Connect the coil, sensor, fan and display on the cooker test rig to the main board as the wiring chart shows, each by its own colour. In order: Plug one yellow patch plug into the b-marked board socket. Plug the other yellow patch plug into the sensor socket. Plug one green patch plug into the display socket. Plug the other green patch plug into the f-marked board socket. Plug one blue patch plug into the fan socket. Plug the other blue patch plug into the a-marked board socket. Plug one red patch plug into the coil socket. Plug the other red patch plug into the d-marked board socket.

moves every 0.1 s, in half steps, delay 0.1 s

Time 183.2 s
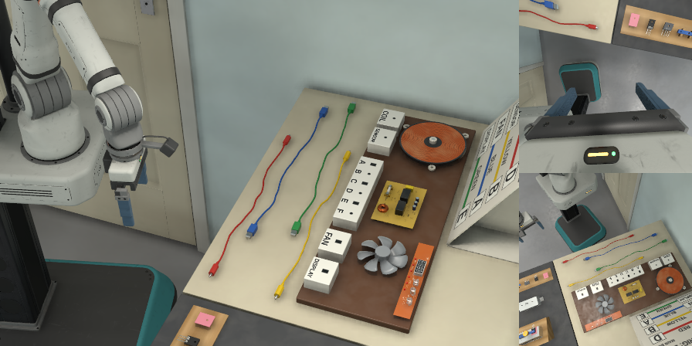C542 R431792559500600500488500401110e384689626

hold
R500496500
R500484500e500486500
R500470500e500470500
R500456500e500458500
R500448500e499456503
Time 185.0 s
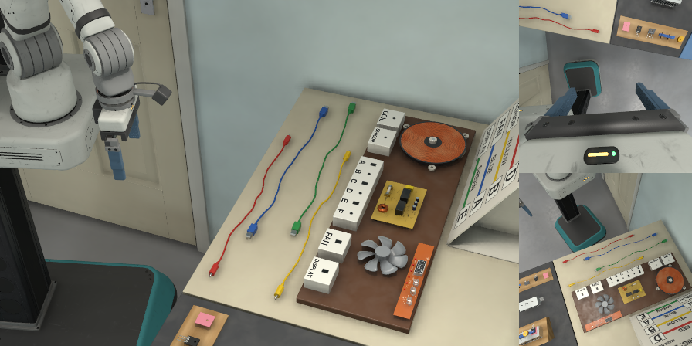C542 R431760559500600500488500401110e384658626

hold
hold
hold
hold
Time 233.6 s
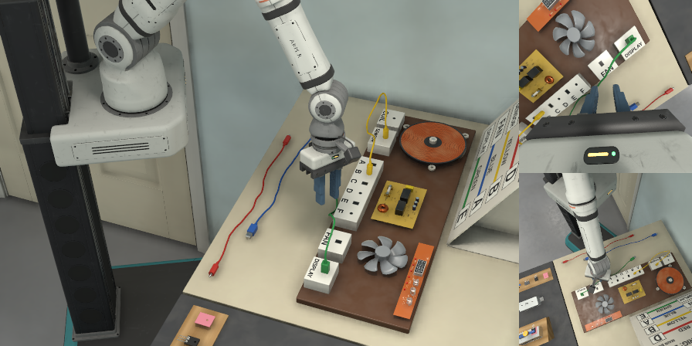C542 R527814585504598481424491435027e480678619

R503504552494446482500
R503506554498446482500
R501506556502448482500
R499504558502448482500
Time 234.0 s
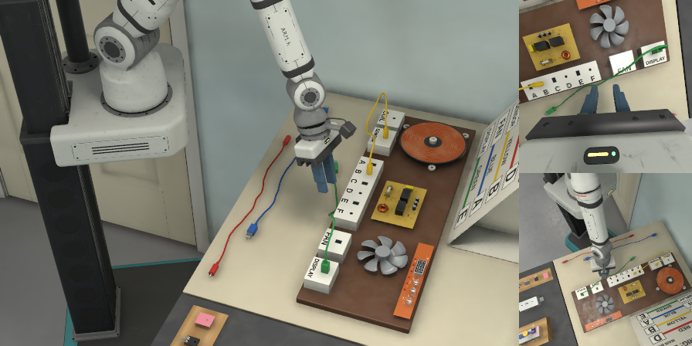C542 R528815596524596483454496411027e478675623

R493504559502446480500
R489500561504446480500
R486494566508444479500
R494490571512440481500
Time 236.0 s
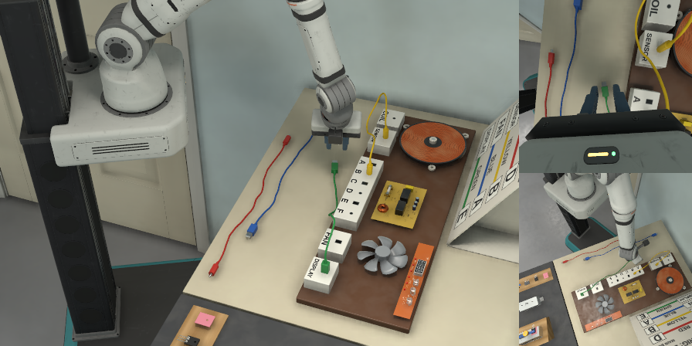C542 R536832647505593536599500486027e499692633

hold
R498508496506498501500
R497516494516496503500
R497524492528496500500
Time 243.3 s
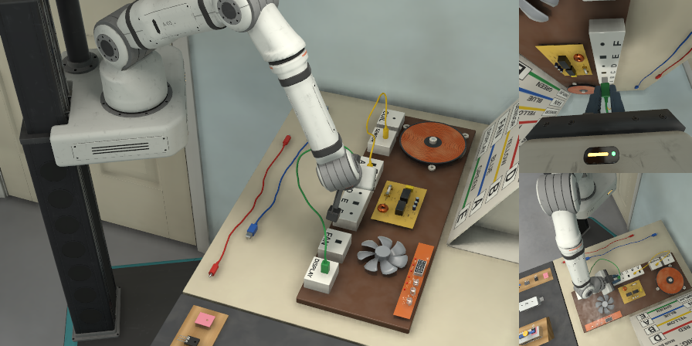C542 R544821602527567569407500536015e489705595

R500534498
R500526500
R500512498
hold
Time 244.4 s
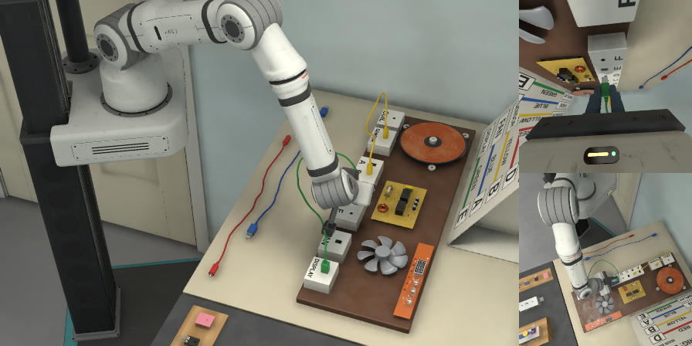C542 R544827601528566570407500538015e490709592

R498512500
R498518500
R500518500
R500514500
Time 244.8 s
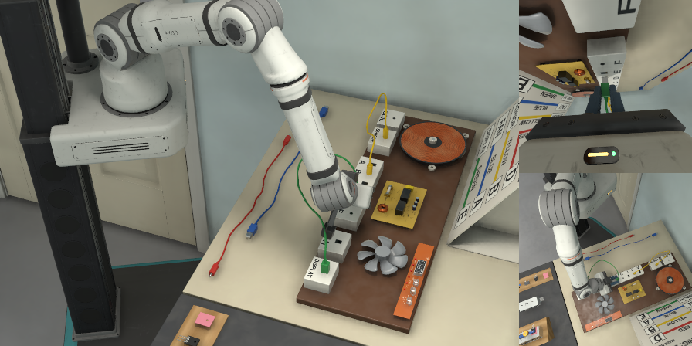C542 R544830601528566570407500537015e491712592

R500510500
R500508500
R500508500
R500506500
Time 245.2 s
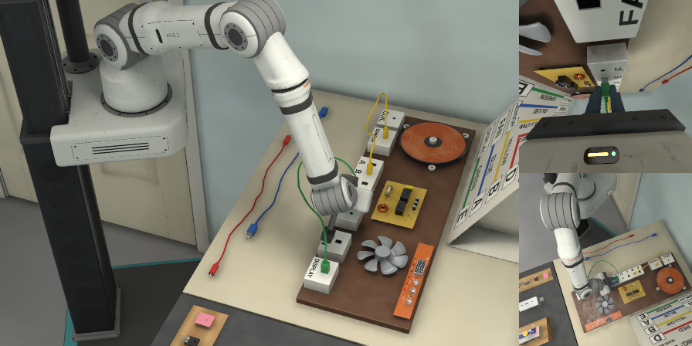C542 R544832601528566570407500537015e491713591

R500504500
hold
hold
R500510500
R500518500
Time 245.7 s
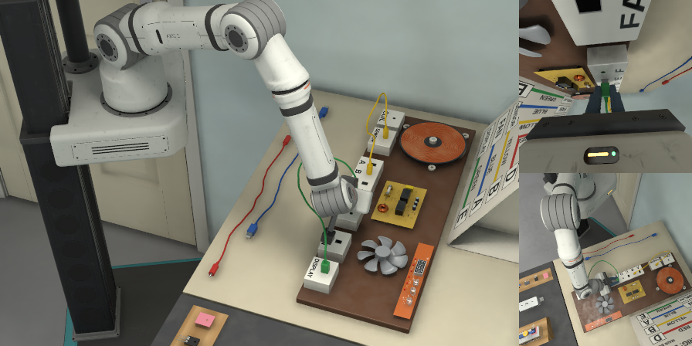C542 R544833601528566570407500538015e492714591

R500520500
R500522500
hold
hold
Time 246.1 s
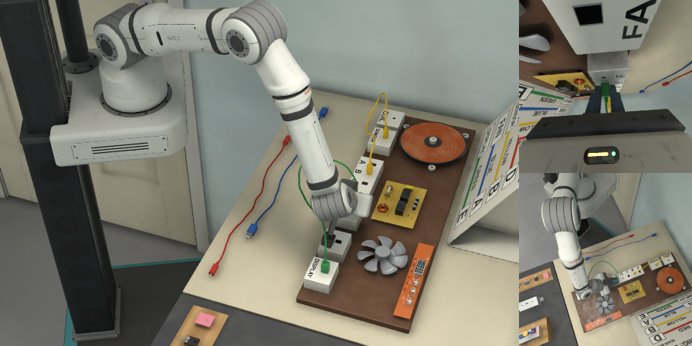C542 R544834601529565570407500537015e492716590

R500506500
R498500502
R498498502
hold
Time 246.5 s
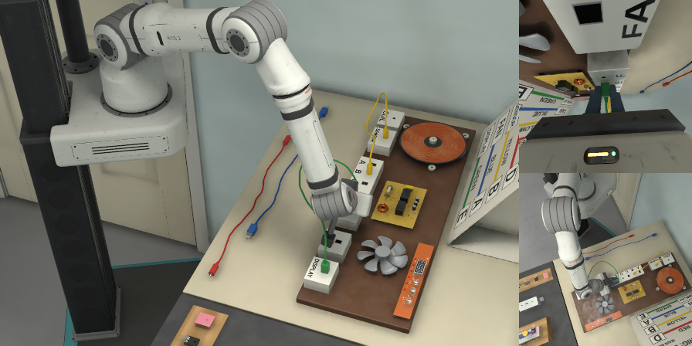C542 R544834601528566569407500538015e492715591

hold
R498502500
R498504500500500500515
R498504500500500500512
hold
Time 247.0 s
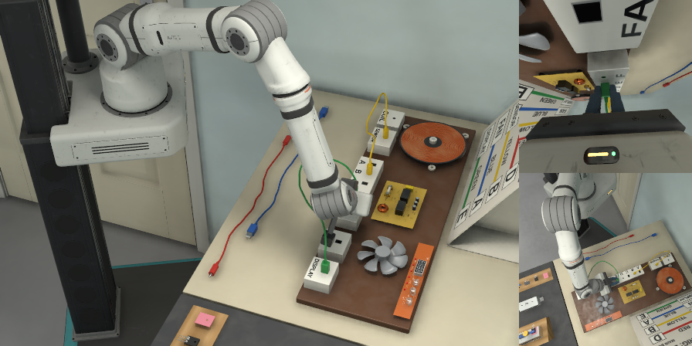C542 R544834601529566569407500538015e492715591

hold
hold
hold
hold
hold
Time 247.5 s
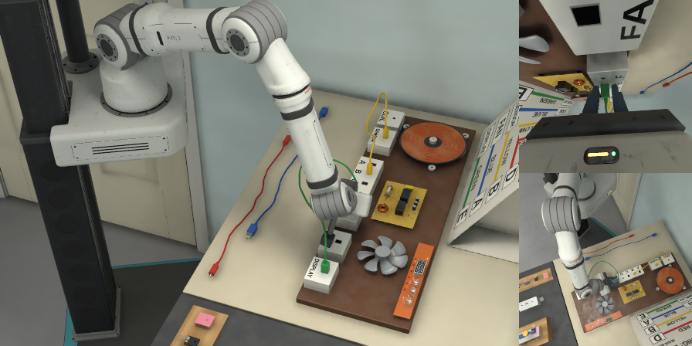C542 R544835601528566569407500538027e492715591

R500496500
R500480498
R497458494
R495426486
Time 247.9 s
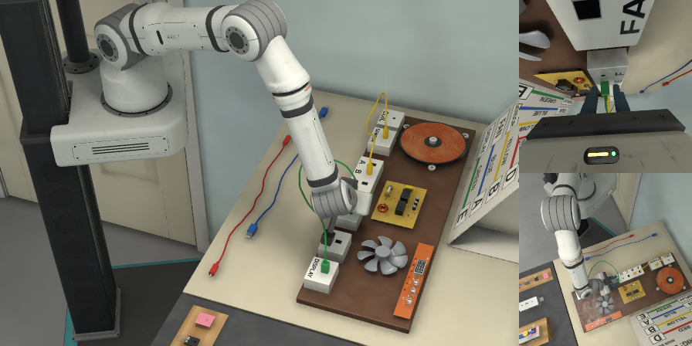C542 R544831601528566569407500538027e491712591

R492400481
R488386477498500500500
R480384476492504499500
R462394473480512498500
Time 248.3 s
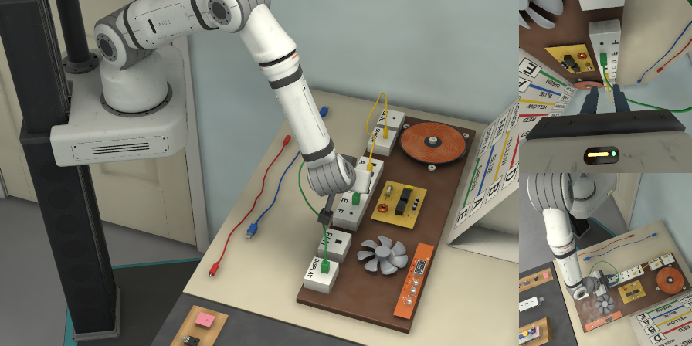C542 R541809596529568567408501539027e482695595

R441410469466522497500
R413444471458528502500
R394476479456532506500
R385502494456532506500
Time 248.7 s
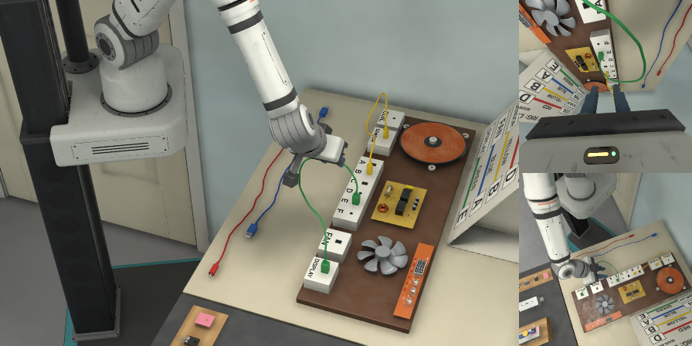C542 R525796591539583540417514554027e463673607

R384512504454530504500
R386524506453524510500
R390532500451518518500
R397546495455510532500
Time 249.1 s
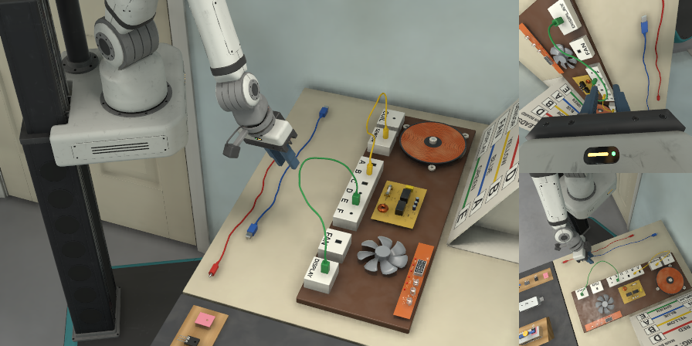C542 R501800592538592503426528561027e451663620

R401560497460504544500
R427580496464494551500
R451598496471486553500
R476606496474480550500
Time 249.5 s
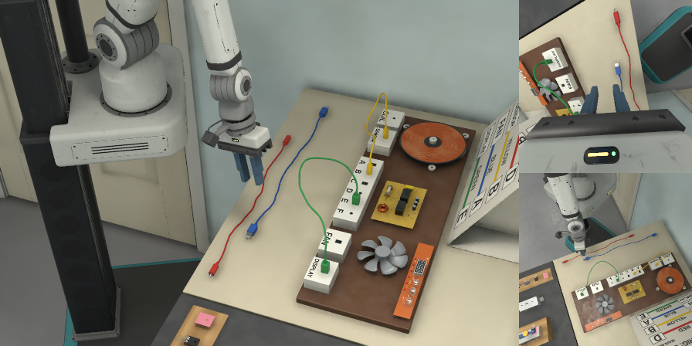C542 R486814592507598480417517553027e463668618

R490604501478478544500
R498582502485484531500
R500554500492490519500
R498526498497494508500
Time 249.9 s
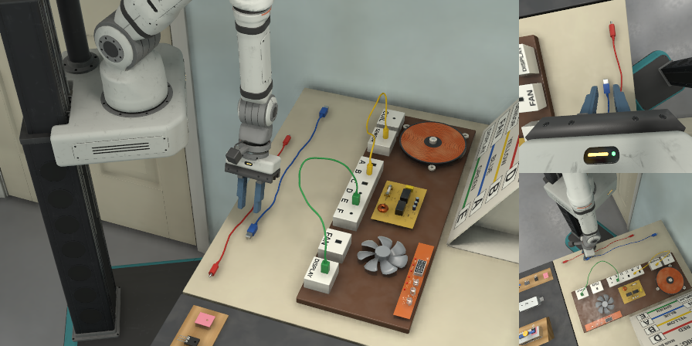C542 R485832592486594468409501541027e485685614

R498510500498498502500
hold
hold
R502506502492500503500
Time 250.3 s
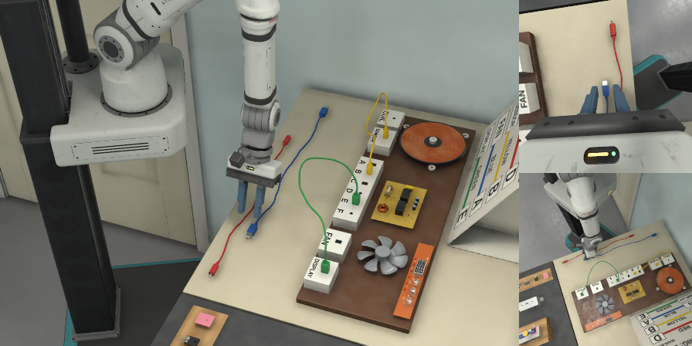C542 R485833592486593467409500541027e486686614

R502512504483500508500
R507520505471500513500
R507522505461502515500
R505526506457502518500
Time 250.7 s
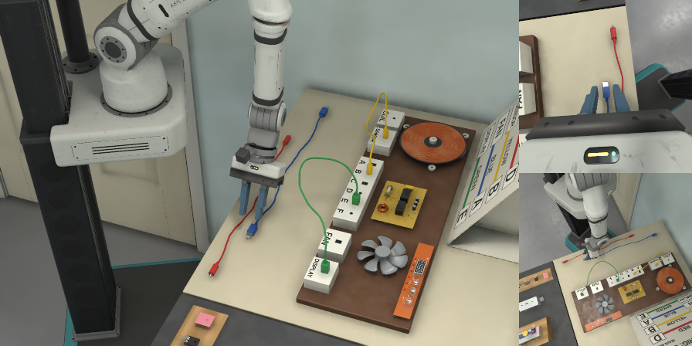C542 R486837593478584451409500541027e497695622

R503528506461500517500
R502536502475500512500
R502540500488500505500
R500534500
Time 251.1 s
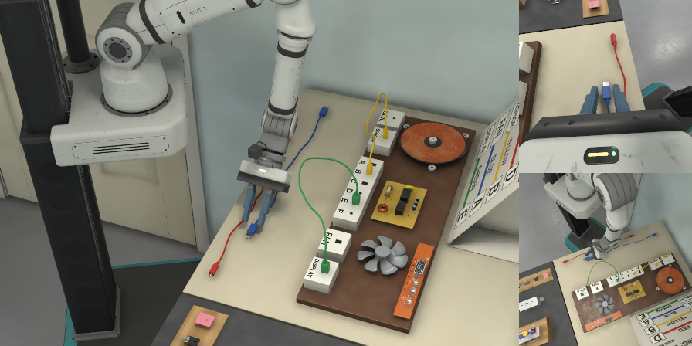C542 R486844593471571436409500541027e509710629

R500522500
R500510500
R498504500500500500473
hold
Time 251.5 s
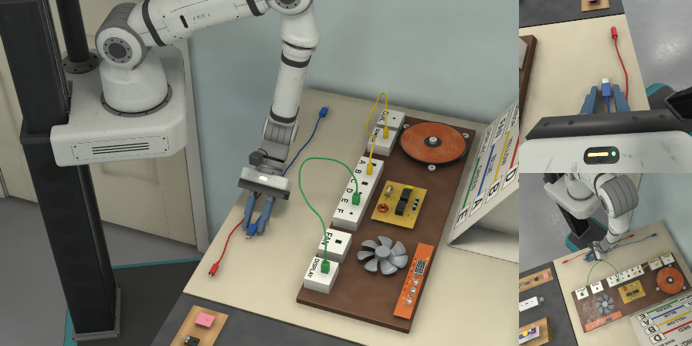C542 R486847593471571436409500541027e510713629

hold
hold
hold
hold
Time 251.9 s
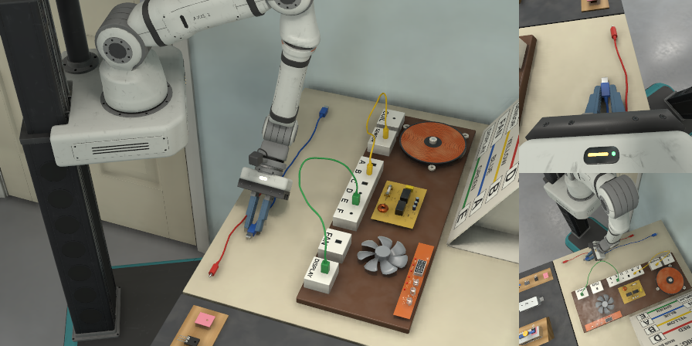C542 R486847593471571436409500541015e510713629

R500498500
R500492500
R502484500
R502472502
R504462502
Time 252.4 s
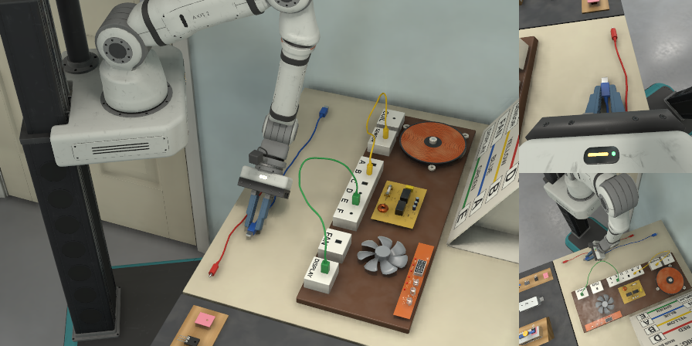C542 R487845593471571436409500541015e509710630

R510454503
R512452505
R512458505
R508468503
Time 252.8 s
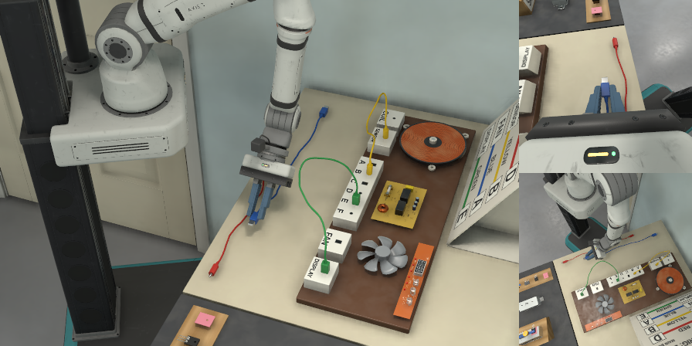C542 R489835594471571436409500541015e504701632

R506482501
hold
hold
hold
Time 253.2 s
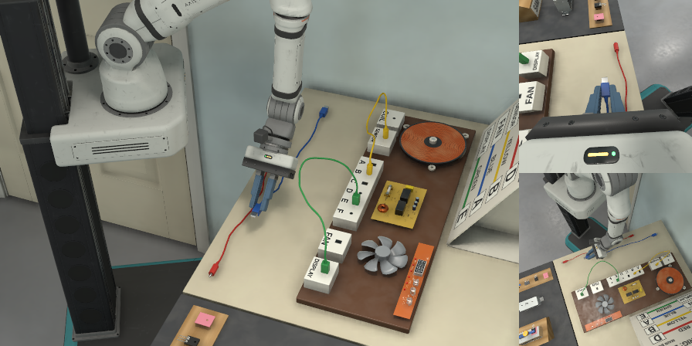C542 R490832595471571436409500541015e503698633

R504492496505500492500
R511486493511500483500
R527482486523500468500
R542484478534498457500
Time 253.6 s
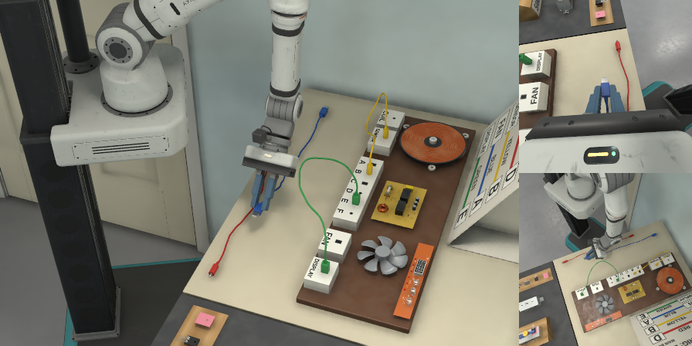C542 R491831594477576439409505541015e497692629

R552486475546500452500
R556488477552500453500
R558488477557498461500
R558488477560494471500
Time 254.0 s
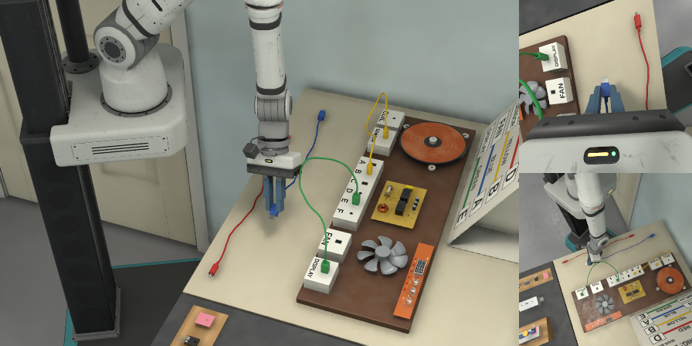C542 R502828588506594467414521546015e481681614

R556488475560490479500
R556486477557486485500
R550484478557488489500
R544482478557492491500
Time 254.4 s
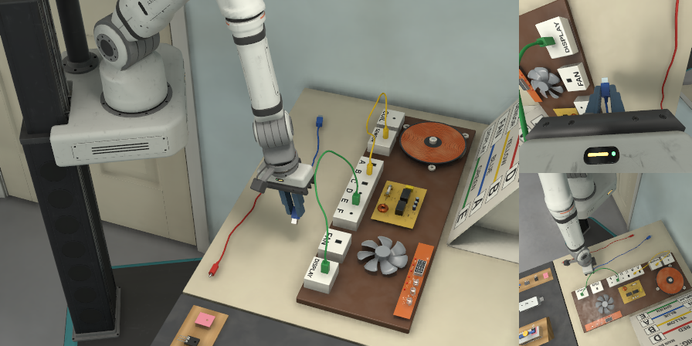C542 R513825583520598508413514547015e474684601

R548480474559492489500
R556476469559490487500
R563480466555486485500
R565488464547484486500
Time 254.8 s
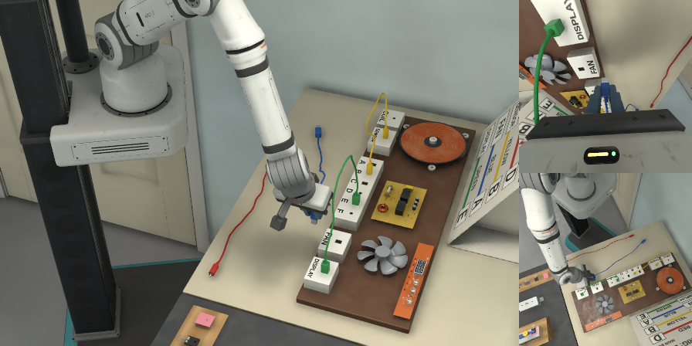C542 R523821577525584548410502544015e475697587

R552512473531488489500
R533534485516494495500
R516538497506498497500
R506526499
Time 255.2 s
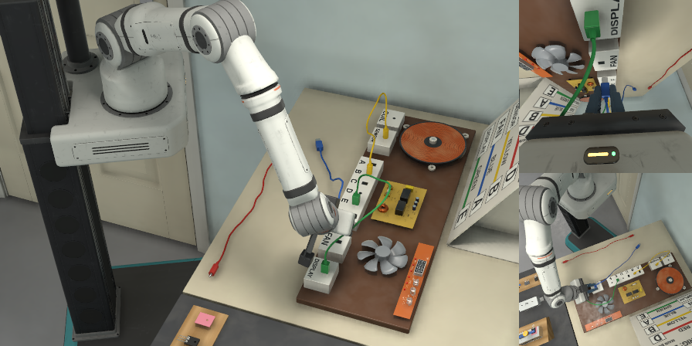C542 R532824572525572565407499537015e479712580

R500512500
R500504500
hold
hold
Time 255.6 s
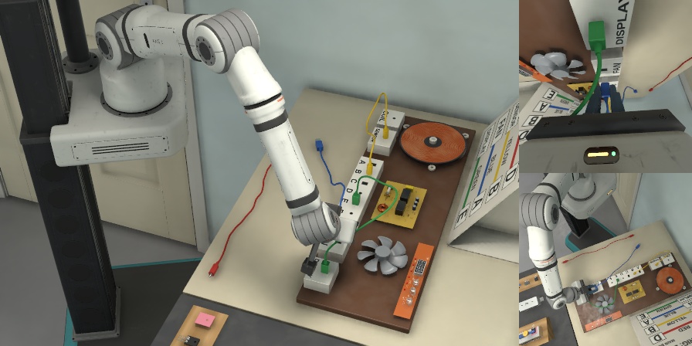C542 R532827572526571565407499537015e480713580

hold
R500504502
R500510502
R500516502
R502518500
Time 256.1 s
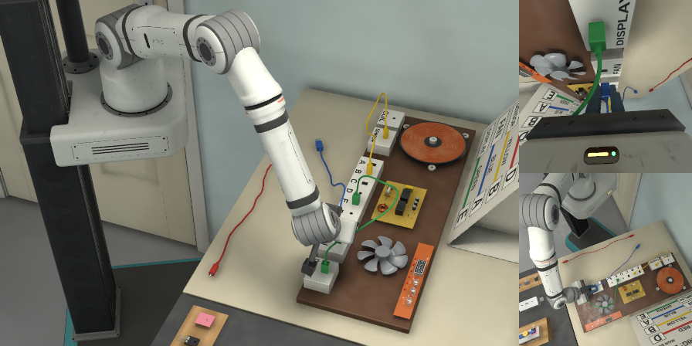C542 R532828572526571565407499537015e480714579

R500516500
R500514500
R500510500
R500508500
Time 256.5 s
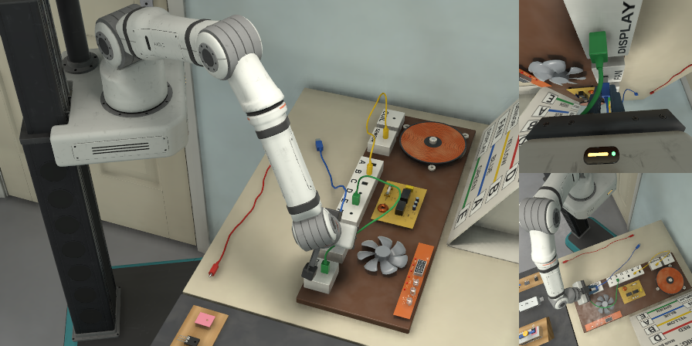C542 R533831572526571565407499537015e481717579

R500508502
R500508502
hold
hold
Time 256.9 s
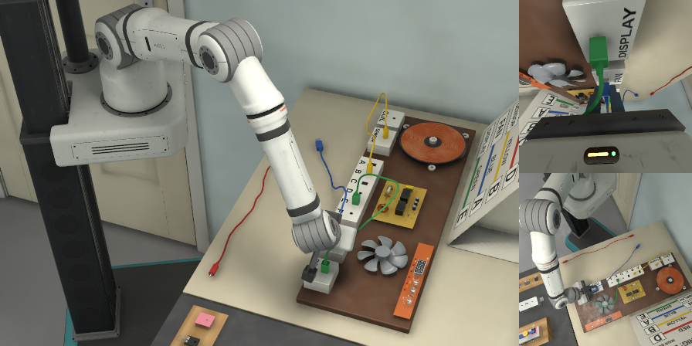C542 R533832572526571565407499537015e481717578

hold
hold
R500510502
R500518502
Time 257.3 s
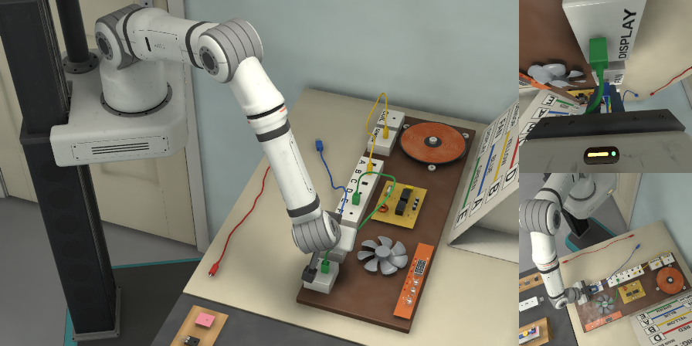C542 R533832572526571565407499537015e481718578

R500522502
R500524502
R500518502
hold
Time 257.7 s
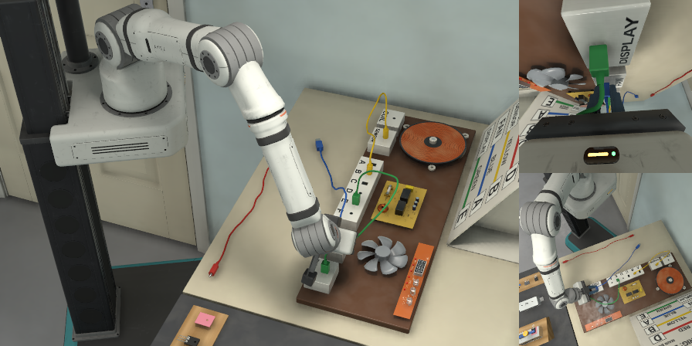C542 R532834572526571566407500537015e481720577

hold
hold
hold
hold
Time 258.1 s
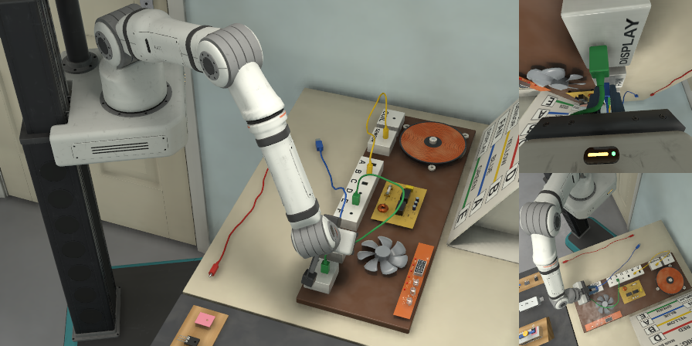C542 R532834572526570566407500537015e481720577

hold
hold
hold
hold
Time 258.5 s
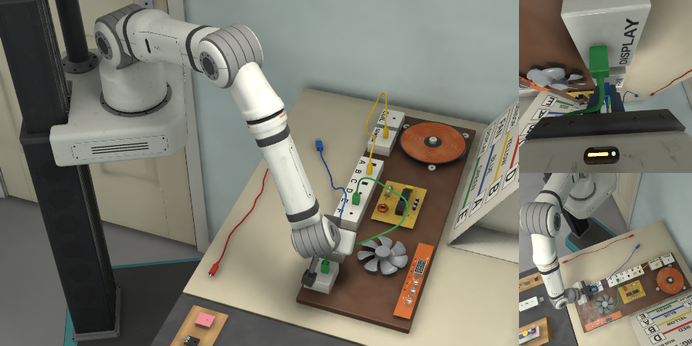C542 R532834572526570566407500537015e481720577

hold
R500510502
R500502502
hold
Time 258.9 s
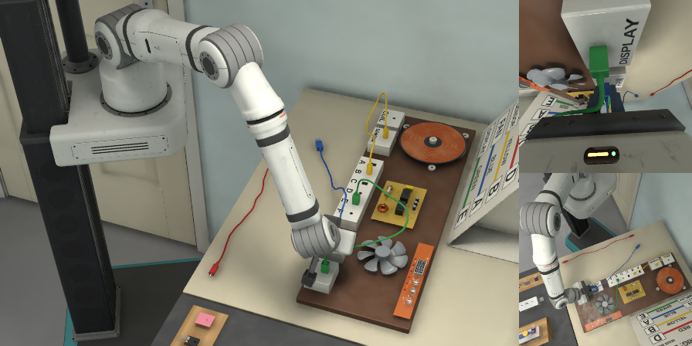C542 R532834572526571566407500537015e481719578

hold
hold
R500500502
R500498502
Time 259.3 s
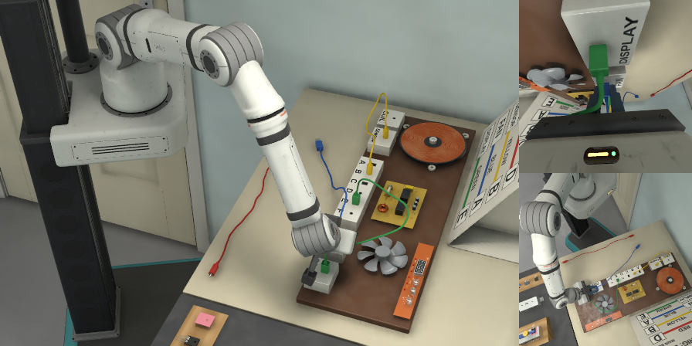C542 R532834572526571565407500537015e481719578

hold
hold
hold
hold
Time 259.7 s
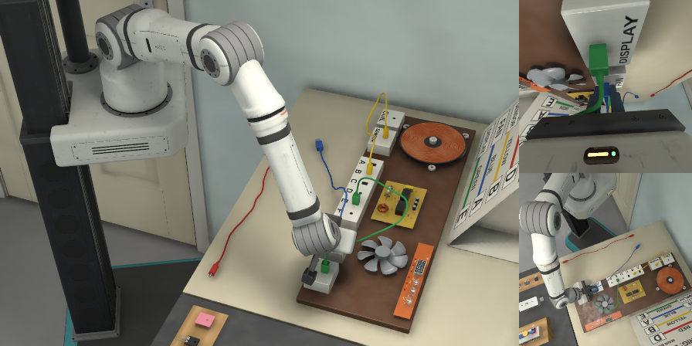C542 R533834572526572565407499537015e481719578

hold
hold
hold
hold
R500508502
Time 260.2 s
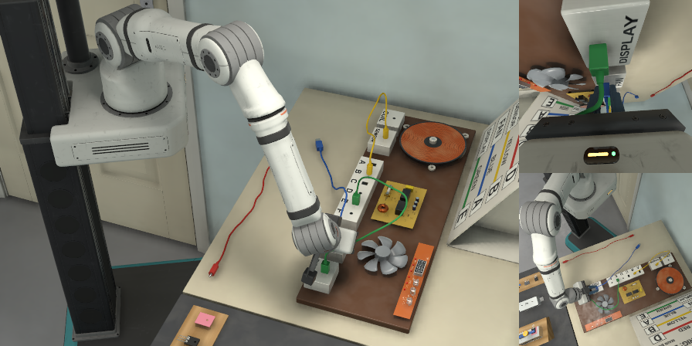C542 R533834572526572565407499537015e481719578

R500514502
R500516502
hold
R500512502
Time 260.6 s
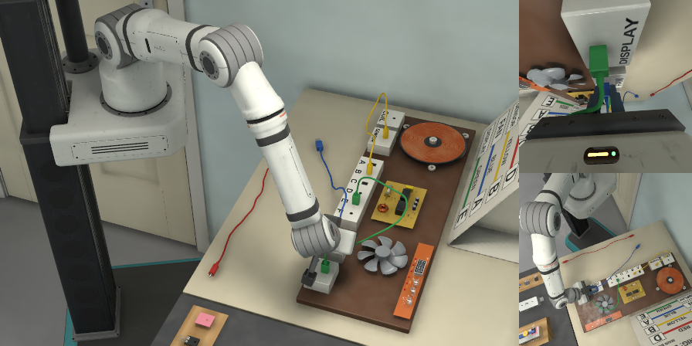C542 R532834572526570566407500537015e481720577

R500508502498500502515
R500508502498500500512
hold
hold
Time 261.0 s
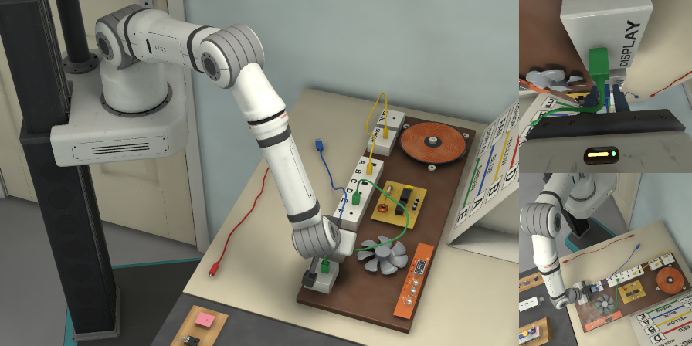C542 R533835572526571565407500537027e481720578

R500494500
R498478496
R495454492498500500500
R493430485490496501500
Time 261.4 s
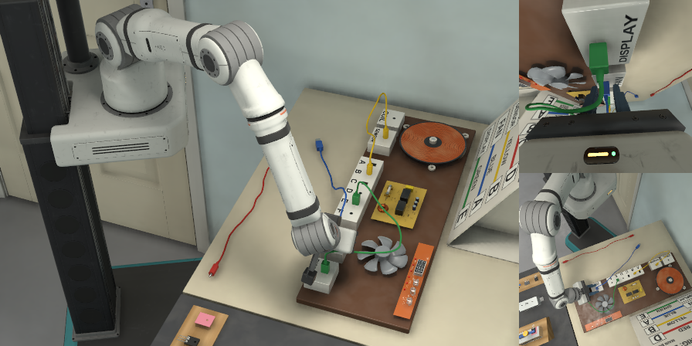C542 R532831572526572565407500537027e480716578

R492416483478488502500
R493416487462478503500
R496422496452472504500
R499432510446466505500
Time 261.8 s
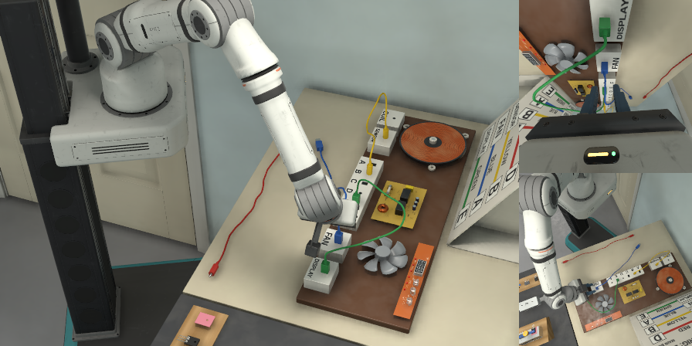C542 R531814569517586549403506524027e477697589

R502442524446460503500
R501454538450456502500
R500464548452454502500
R495480555456452500500
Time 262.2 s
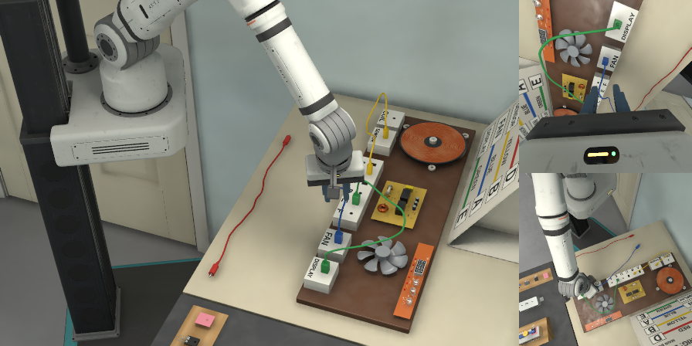C542 R531804577505598518401507491027e476681607

R489492557458448498500
R481504554462444497500
R476510552466444497500
R476516552471442494500
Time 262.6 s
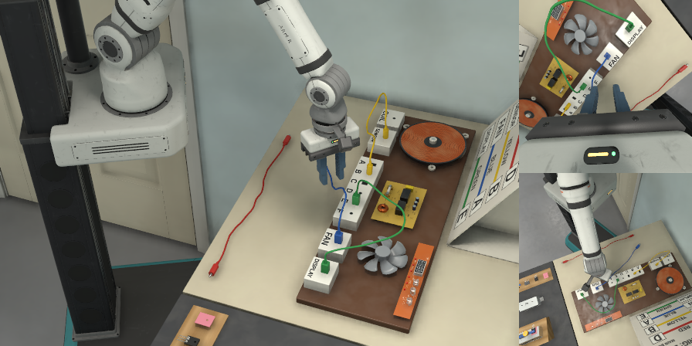C542 R528804588505599491412501453027e474673621

R477520554477440492500
R479522554483440489500
R481522554489442489500
R485522554495442488500
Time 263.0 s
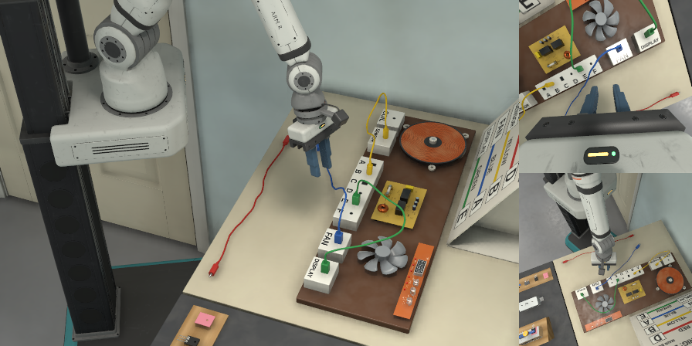C542 R524808600518597483439497420027e472670627

R487522555499442488500
R491522557499442486500
R495522559499442486500
R497522558501442486500
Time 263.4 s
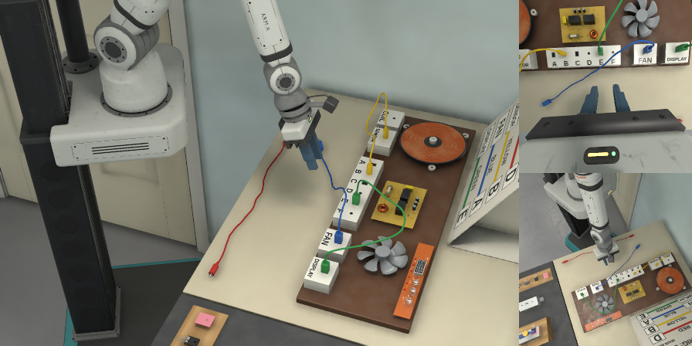C542 R522812611533594492477500403027e473671628

R497520560505442486500
R500520564509442485500
R502520566513442487500
R504520568513440491500
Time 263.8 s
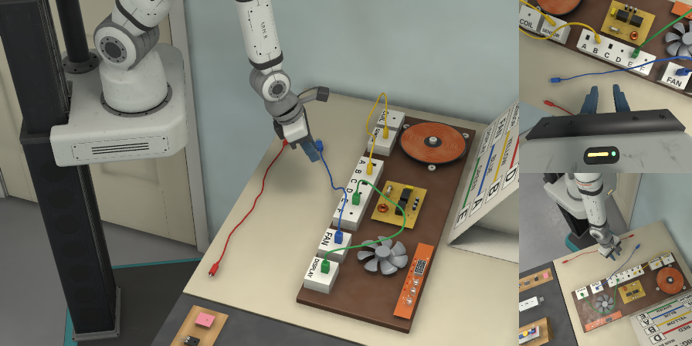C542 R522817624541590513519505402027e477674626

R506520566509438493500
R506520564504436498500
R506520564498436500500
R508518564494436501500
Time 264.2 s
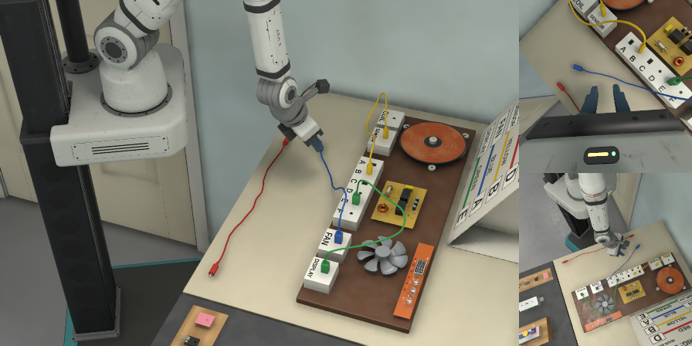C542 R523821638533589533560507421027e484679626

R508518564492436499500
R510516563492436499500
R508516564492436499500
R510518565492436497500
